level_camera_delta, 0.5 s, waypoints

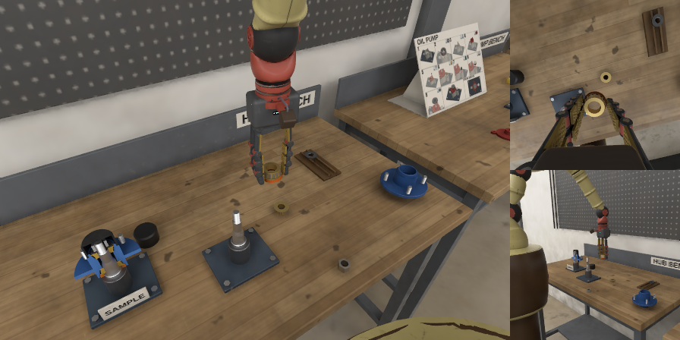R 27 411 526, 0 100 1, 95 0 31, 47. Base. Camera 595, -1 62 79, 100 2 0

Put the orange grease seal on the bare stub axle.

R428485403499500500489 B500500500
